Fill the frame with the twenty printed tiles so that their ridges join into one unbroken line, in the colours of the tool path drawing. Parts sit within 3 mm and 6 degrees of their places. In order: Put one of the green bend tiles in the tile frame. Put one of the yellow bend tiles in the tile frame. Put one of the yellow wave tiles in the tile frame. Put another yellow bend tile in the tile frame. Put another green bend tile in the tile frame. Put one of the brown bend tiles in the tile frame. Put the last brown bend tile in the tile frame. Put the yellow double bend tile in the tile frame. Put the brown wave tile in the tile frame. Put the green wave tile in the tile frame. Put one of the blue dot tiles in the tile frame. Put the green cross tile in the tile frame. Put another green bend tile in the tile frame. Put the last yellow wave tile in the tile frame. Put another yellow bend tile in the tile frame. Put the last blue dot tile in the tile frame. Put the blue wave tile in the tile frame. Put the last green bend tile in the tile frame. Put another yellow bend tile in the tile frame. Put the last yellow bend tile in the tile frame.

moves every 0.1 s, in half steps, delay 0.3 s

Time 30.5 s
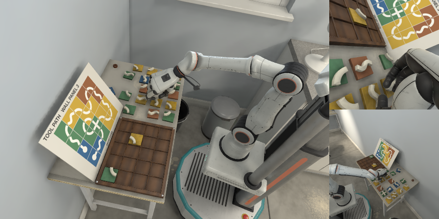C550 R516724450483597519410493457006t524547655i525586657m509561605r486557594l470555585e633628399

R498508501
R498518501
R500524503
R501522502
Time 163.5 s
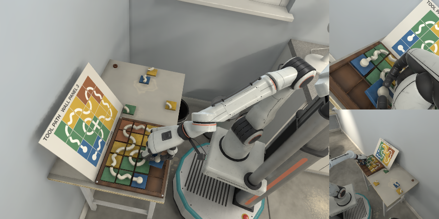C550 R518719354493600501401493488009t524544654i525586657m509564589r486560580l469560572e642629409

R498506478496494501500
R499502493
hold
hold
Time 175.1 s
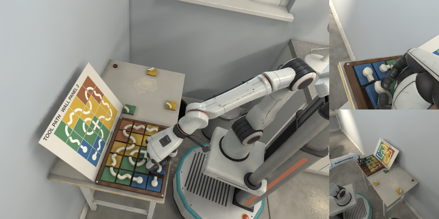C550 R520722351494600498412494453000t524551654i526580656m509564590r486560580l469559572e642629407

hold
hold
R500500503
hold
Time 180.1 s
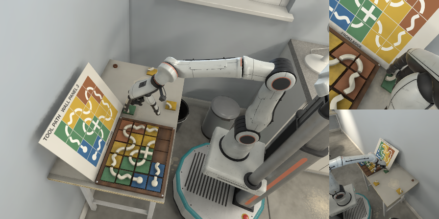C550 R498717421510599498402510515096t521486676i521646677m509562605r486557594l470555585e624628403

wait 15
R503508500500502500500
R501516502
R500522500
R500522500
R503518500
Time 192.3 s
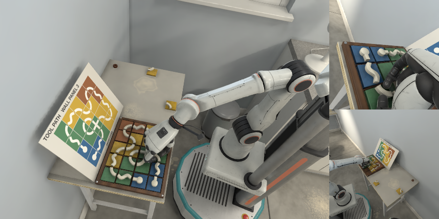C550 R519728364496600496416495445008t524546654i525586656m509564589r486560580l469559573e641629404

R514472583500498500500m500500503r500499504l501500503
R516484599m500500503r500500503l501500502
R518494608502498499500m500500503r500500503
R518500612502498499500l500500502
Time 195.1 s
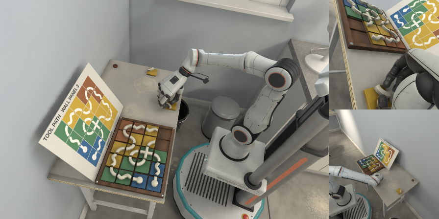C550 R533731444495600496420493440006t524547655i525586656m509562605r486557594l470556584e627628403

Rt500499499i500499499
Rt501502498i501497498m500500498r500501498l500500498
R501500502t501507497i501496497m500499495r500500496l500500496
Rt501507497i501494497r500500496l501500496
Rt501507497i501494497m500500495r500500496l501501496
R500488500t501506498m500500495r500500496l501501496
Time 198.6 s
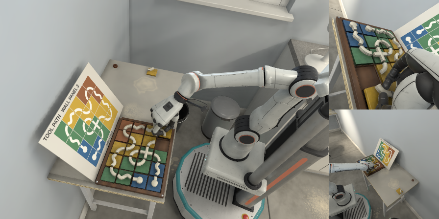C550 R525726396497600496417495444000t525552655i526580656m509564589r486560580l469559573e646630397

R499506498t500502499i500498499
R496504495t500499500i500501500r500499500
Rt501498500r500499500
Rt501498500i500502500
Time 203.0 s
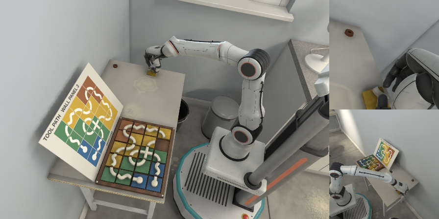C550 R508729514496600505445493583006t525547654i525587656m509562605r486557594l469555584e606633421

R503504500
Ri501495500
Rt500497500i501495500
Ri501495500
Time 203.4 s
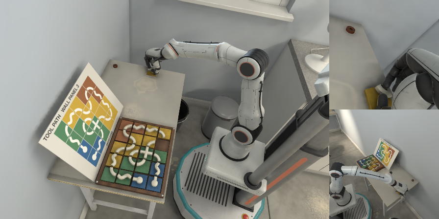C550 R508732514496600505445493583002t525549654i525584657m509562605r486557594l469555584e606633422

Rt500501499i500499499
Rt500505499i500497498m500500497r500500497l501501497
Rt501508497i501495496m500500495r500500496l501501496
Rr500500496
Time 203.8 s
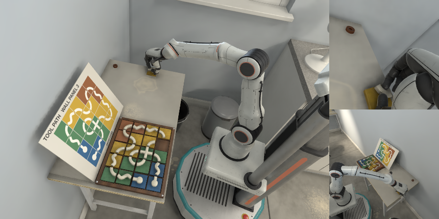C550 R508732515496600505445493583001t525548654i526580657m509562605r486557594l469555584e606633422

R502490499t500507498i501493497m500500495r499500496l501501496
R500478497m500500496r499500496
R500462497m500500496r500500496l501501497
R501454492m500500496r500501496l500501497
R505452474m500500496r500501496l500501497
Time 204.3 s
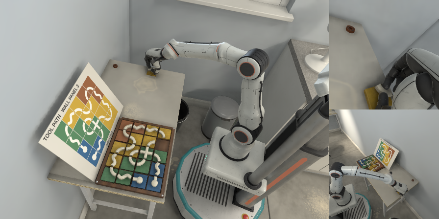C550 R508731514496600505445493583000t525551653i526580656m509562600r486557589l470556580e606633422

R509458453m500500496r500501496l500501497
R511470426i501494497m500500496r500501496l500501497
R514484403
R516492387m500501497r499502498l500501498
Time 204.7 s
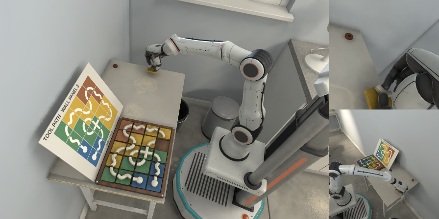C550 R508723512496600506445493583000t524551654i526579656m509562594r486558584l470558576e609632419

R516496384499498498500
R516500384
R516502384
R518500383
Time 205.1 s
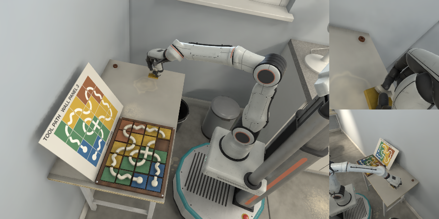C550 R511718492495600506445492583000t524551654i526580656m509562590r486559580l469559573e619629408

R519500381
R519500381
R519500381
R518500383
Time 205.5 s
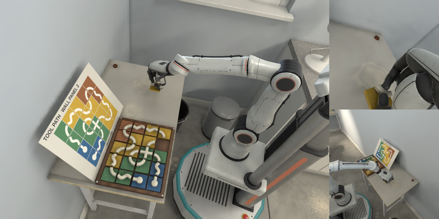C550 R514718467495600507445491583000t524551654i526580656m509563589r486560580l469559572e631628400

R517500381495498496500
R517502381
R515502379
R515504382
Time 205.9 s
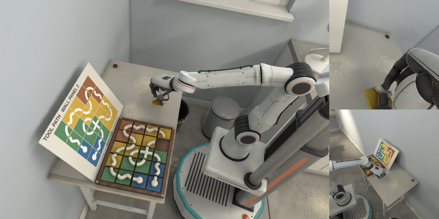C550 R518718441495600507445491583000t524551654i526580656m509563589r486560580l469559572e642629400

R515506382
R515510382
R513514389
R512516407
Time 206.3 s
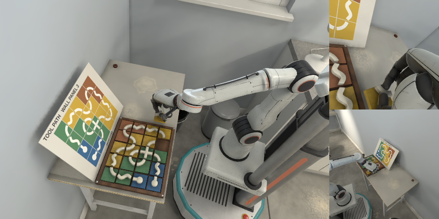C550 R521718415495600507444491583000t524551654i526580656m509563589r486560580l469559572e644629405

R511514429
R509512455496498498500
R504508479496498498500
hold
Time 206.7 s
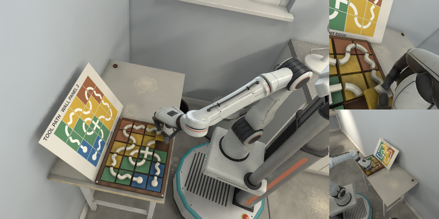C550 R523721391495600507444491583000t524551654i526580656m509563589r486560580l469559572e637628406

hold
hold
R500498500
hold
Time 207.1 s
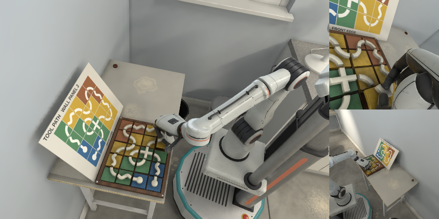C550 R524723385496600506444493582000t524551654i526580656m509563589r486560580l469559572e635628405

R501504502496502501500
R501510502494504502500
R503514500
R501516502
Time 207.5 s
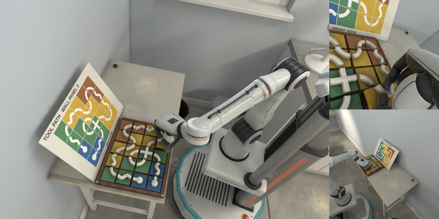C550 R524723385496600505444494582000t524551654i526580656m509563589r486560580l469559572e635628405

R501516502
R501514502t502507497m500501500r500501499
R501510502498500501500
R500506503t501505498i501496498
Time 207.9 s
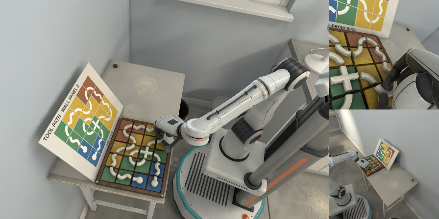C550 R524727385495600503445495583000t524551654i526580656m509563589r486560580l469559572e635628405

R498504504t500501499i500498499
R496504505t500499500i500501500m500499500r500499500
Rt500498501
R500502503t500498501i500502500
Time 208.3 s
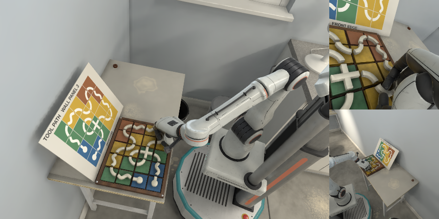C550 R524729385495600502445495583000t524551654i526580656m509564589r486561579l469559572e634628405

Rt500497501i500502500
Rt500495501i499504500
hold
R501500502t501495501i500502500
R501484502
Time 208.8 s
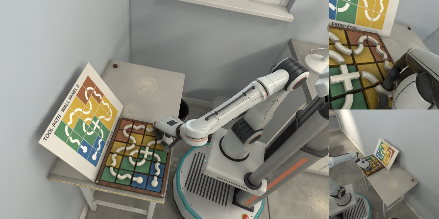C550 R524729385495600502445495583002t524549654i526582656m509563589r486560579l469559572e634628405

R501462502t500496501
R500434503500498500500t500501500i500501500m500499505r500500504l500499502
R498414507500494500500t500501500i499503500m500498510r500499505l501497507
R493408518502486499500t500496500i499509500m500499512r500498511l501498505
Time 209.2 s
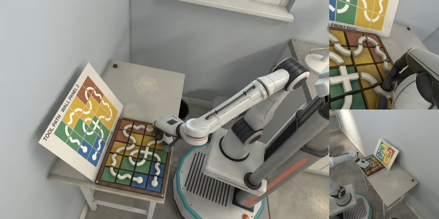C550 R524727385495600502445495583008t524544654i526585656m509563589r486560579l469559572e635628405

R489416529502474499500t500493500i499509500m500500509l501498508
R486444541502462499500m500501506r500499506
R486470551500452500500m500501504r500500503l501499506
R487488555500448500500r500500503l500500503
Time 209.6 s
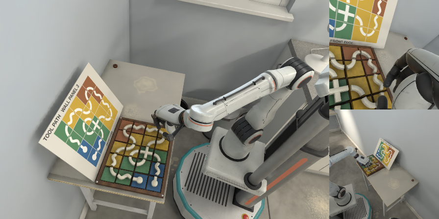C550 R523709388495600502438495579012t524542654i525591656m509561600r486558588l469557578e641629408

R488496557501448502500
R491500550501454504500l500500501
R494500545499460506500
R497500542501464504500
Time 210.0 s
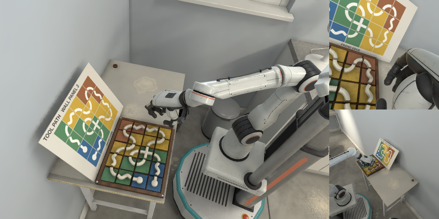C550 R520703399497600501414497551020t524537654i524595656m509562605r486557593l470556584e652631408

R499502541500466503500
R499502538500466503500
R499500538500468503500
R501500540501466502500
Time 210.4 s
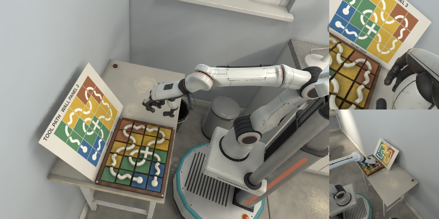C550 R518703408495600500402495522020t524537654i524595656m509562605r486558594l469556585e657633401

R503500540500466500500
R505498539500466500500
R508500539501462502500
R510502543500458500500
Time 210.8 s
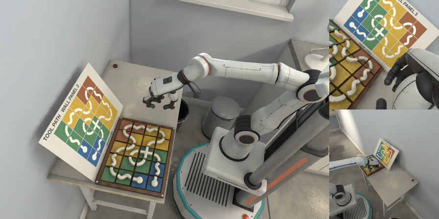C550 R518703416494600499400494495020t524537654i524595656m509562605r486558594l469556585e654632395

R511502544500458500500
R512502539500462500500
R512502531500470500500
R509502518499482498500
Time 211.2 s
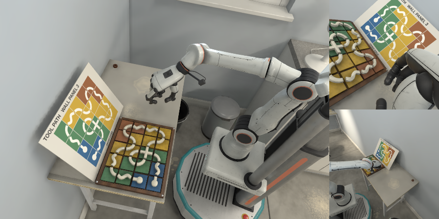C550 R520703425494600497406493466020t524538654i524595656m509562605r486558594l469556585e645630393

R505500509500490497500
R502500503
hold
hold
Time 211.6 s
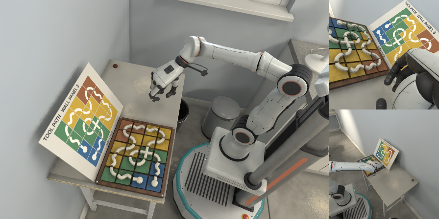C550 R522703430493600496415492449020t524538654i524595656m509562605r486558594l469556585e636628396

hold
hold
hold
hold
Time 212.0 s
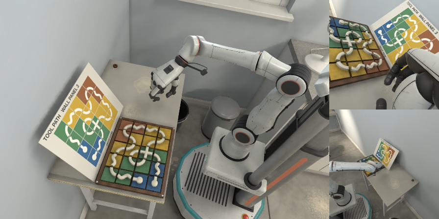C550 R522703431494600497415493448020t524538654i524595656m509562605r486558594l469556585e635628397

hold
hold
hold
hold
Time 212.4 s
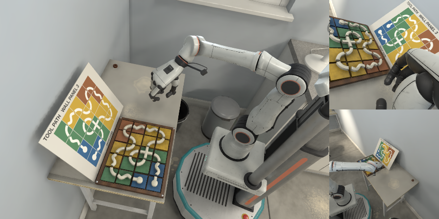C550 R522703431494600497415493448020t524538654i524595656m509562605r486558594l469556585e635628397

done
